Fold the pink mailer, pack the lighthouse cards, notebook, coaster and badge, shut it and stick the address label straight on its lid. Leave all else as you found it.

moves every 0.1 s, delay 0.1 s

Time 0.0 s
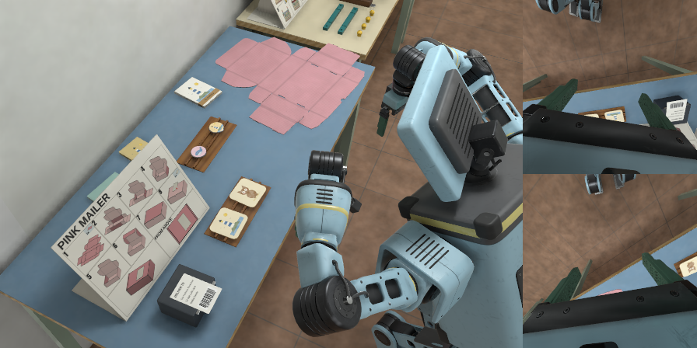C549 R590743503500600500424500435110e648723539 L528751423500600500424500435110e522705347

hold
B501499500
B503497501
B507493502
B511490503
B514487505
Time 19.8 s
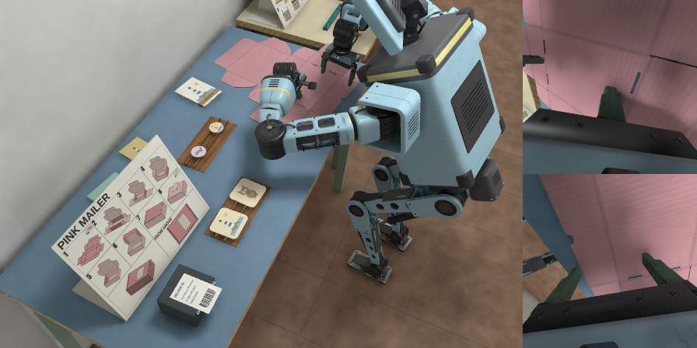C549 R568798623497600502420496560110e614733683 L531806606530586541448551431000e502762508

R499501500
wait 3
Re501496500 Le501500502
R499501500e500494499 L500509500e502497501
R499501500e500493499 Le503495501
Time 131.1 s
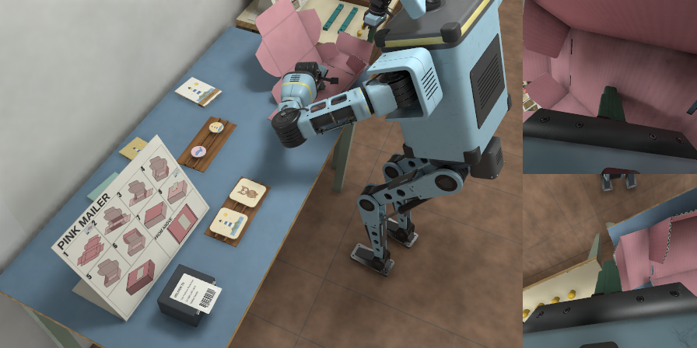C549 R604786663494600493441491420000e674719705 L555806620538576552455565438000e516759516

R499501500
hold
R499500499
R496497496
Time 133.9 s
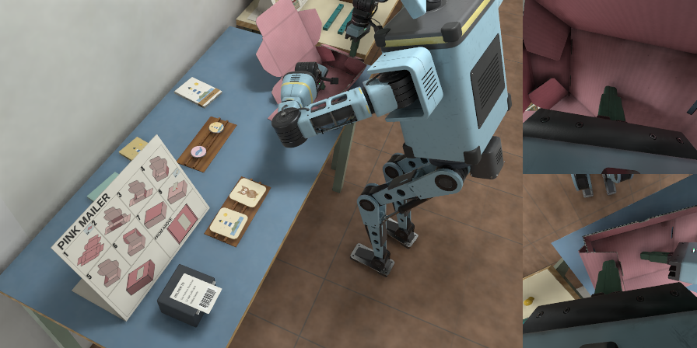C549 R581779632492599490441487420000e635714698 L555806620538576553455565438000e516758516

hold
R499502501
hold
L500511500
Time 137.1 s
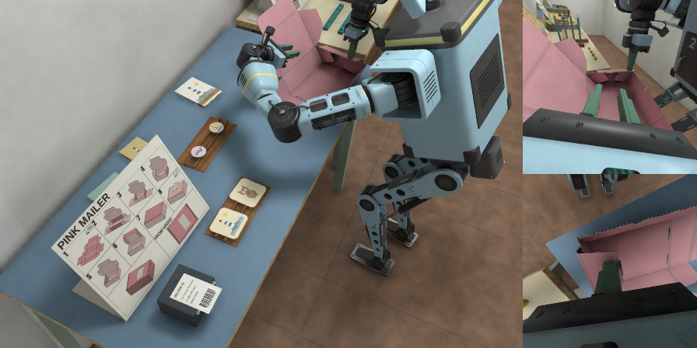C549 R580779631491599489441486420000e633714697 L525758615575529560560508421029e512747510

L480492507494493486500
L478493508494492486504
L475494510494492486500
L471495512494492486500
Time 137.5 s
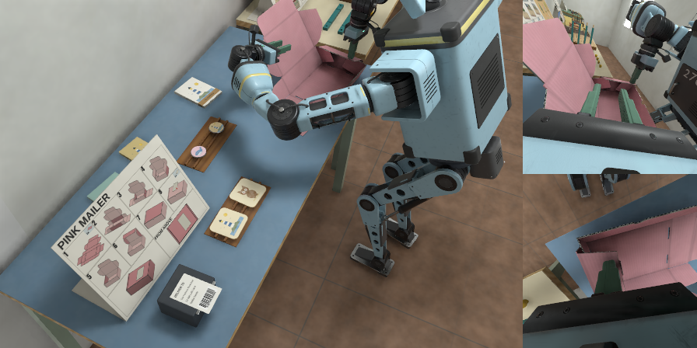C549 R580779631491599489441486420000e633714697 L516754618573519566568487428033e512747513

L469495516495493485500
L468496518495493485504
L468496519494492486500
L470496520494492486500
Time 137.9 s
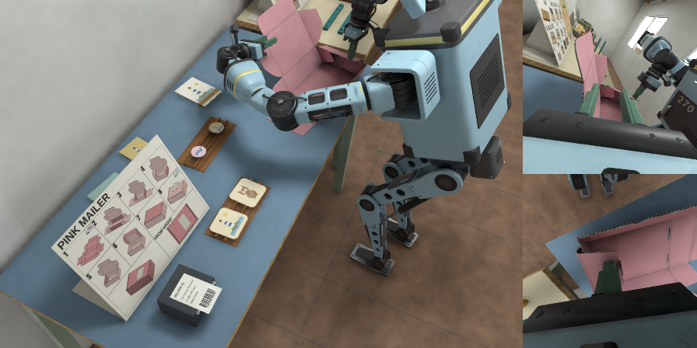C549 R580779631491599489441486420000e633714697 L502752625569510572570466438037e512747523

L473497519494492486500
L477498518494493486503
L484499518495494488500
L495500520497495492500
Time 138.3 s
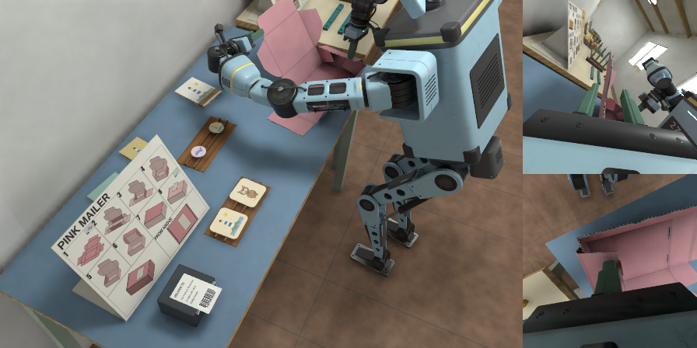C549 R580779631491599489441486420000e633714697 L491751633562503578567446449040e513745535

L512501528498497496500
L525502533e503503509
L521501524
hold
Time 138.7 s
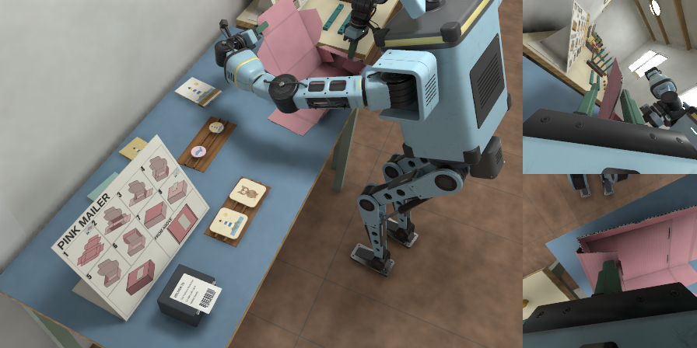C549 R580779631491599489441486420000e633714697 L498751644560502580565441453040e514746541

R500501500 L500501500
hold
hold
hold
L500500500500500500497
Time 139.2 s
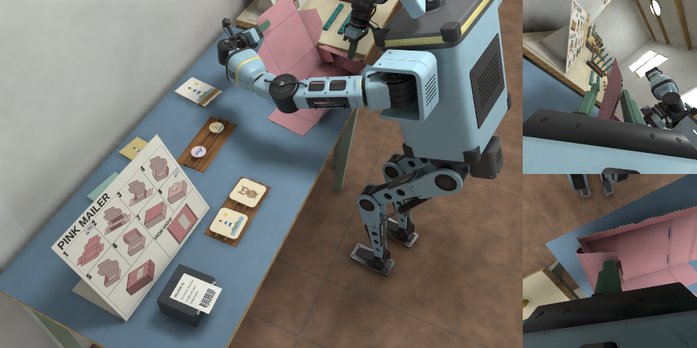C549 R580779631491599489441486420000e633714697 L498751645559502581566441453040e514746541

hold
hold
L500500500500500500497
hold
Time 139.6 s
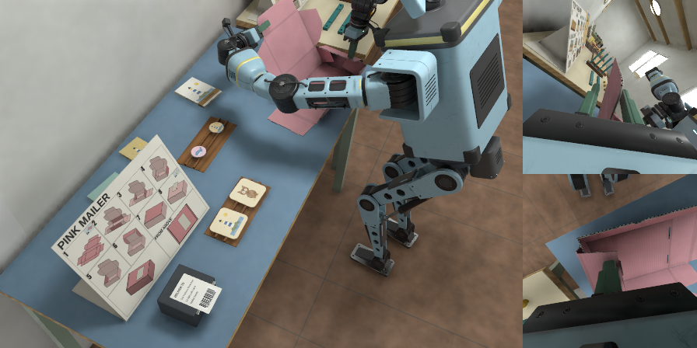C549 R580779631491599489441486420000e633714697 L498751645559502581566441453034e514746541

L500500500500500500497
hold
L500500500500500500497
hold
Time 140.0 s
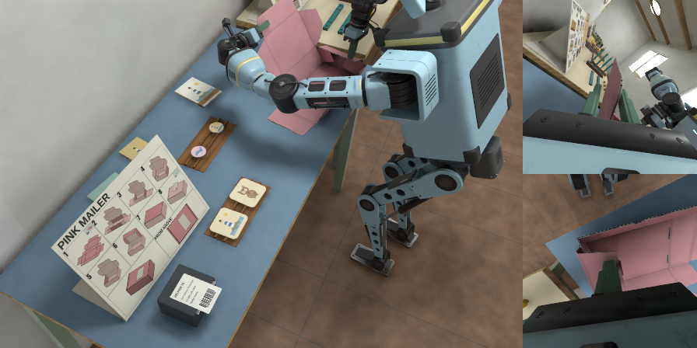C549 R580779631491599489441486420000e633714697 L498751645559502581566441453028e514746541

L499500500500500500497
hold
L500500501500500500497
hold
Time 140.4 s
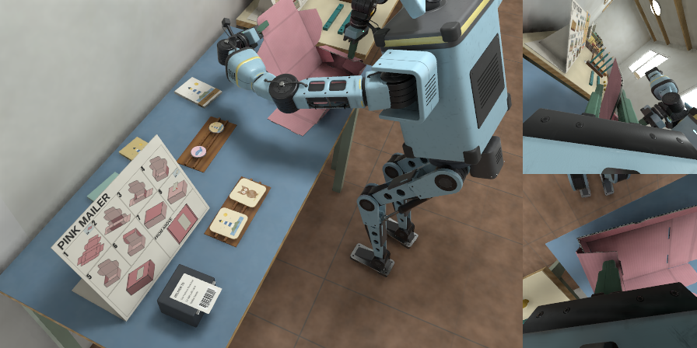C549 R580779631491599489441486420000e633714697 L498751645559502581566441453022e514746541

L500500500500500500497
hold
L500500500500500500497
hold
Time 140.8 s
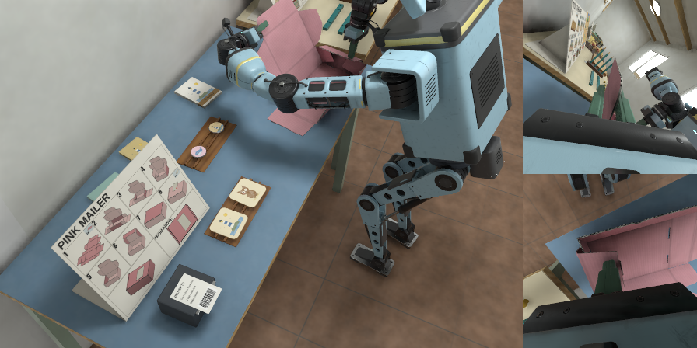C549 R580779631491599489441486420000e633714697 L498751645559502581566441453016e514746541

L500501500500500500497
hold
L500500500500500500497
hold
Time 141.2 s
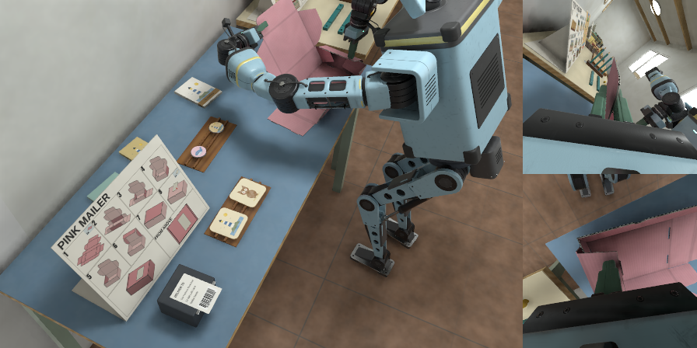C549 R580779631491599489441486420000e633714697 L498751645559502581566441453010e514746541

L500500500500500500497
hold
L500500500500500500497
hold
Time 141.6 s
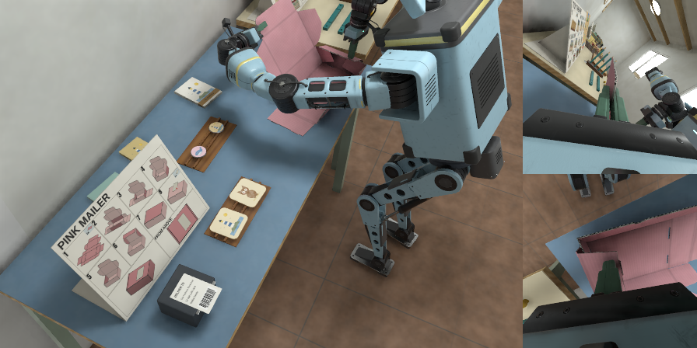C549 R580779631491599489441486420000e633714697 L498751645559502580566441453003e514746541

hold
L501499500
L503497498501500502500
L507494495503500504507
L510492493504500505500
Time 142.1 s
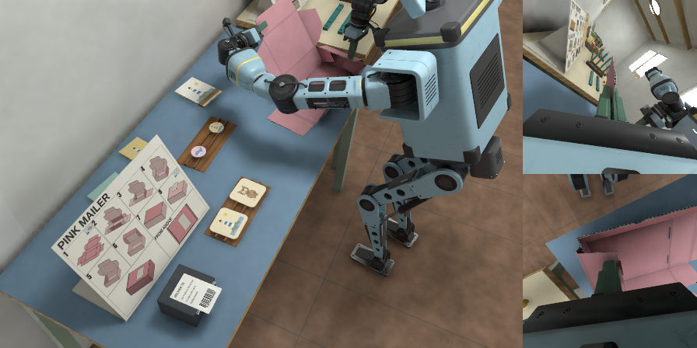C549 R580779631491599489441486420000e633714697 L499751645559502580566442452002e514746540

L513490491505500506500
L516489489505500507500
L518488487506500508500
L519489486506500509500
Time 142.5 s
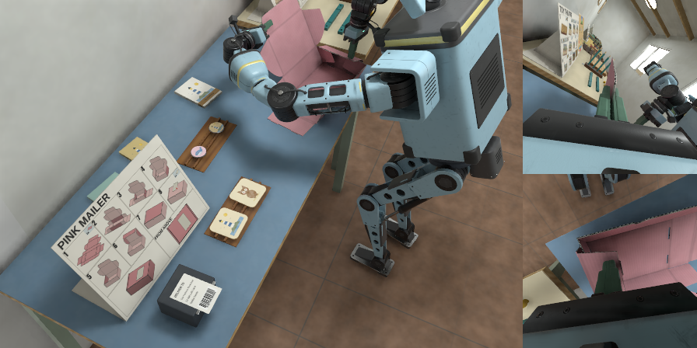C549 R580779631491599489441486420000e633714697 L504746641559501581571452449003e513747531

L520490486506500509500
L520492486506500509500
L520493486506500509500
L521494486506500509500e501499478
